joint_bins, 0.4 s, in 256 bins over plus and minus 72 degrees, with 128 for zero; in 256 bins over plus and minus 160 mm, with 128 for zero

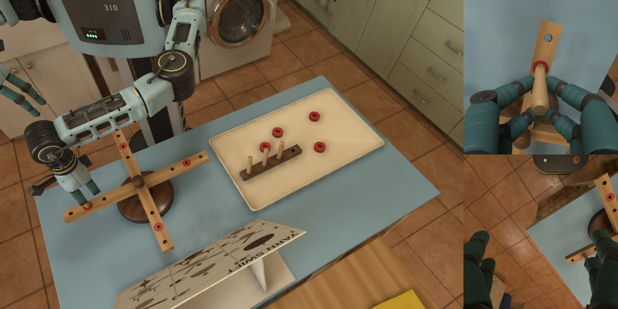R joints 92 43 -64 110 -78 115 160, 411 -158 1106, 0 0 -100, 0 100 0, 112, tips 19 -66 131, 19 66 131, -19 66 131, -19 -66 131. L joints 89 7 -89 60 89 -90 99, 552 11 942, 0 0 -100, -70 -71 0, 7, tips 19 11 131, 19 -13 130, -19 -4 130, -19 6 130. Torso joints 683. Base. Camera 903 401 1689, -55 -3 -83, -6 100 1

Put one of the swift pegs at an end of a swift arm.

128 128 128 128 128 128 128 255 128 128 128 128 128 128 128 128 128 128 128 128 128 128 128 128 128 128 128 0 128 128 128 128 128 128 128 128 128 128 128 128 128 128 128 128
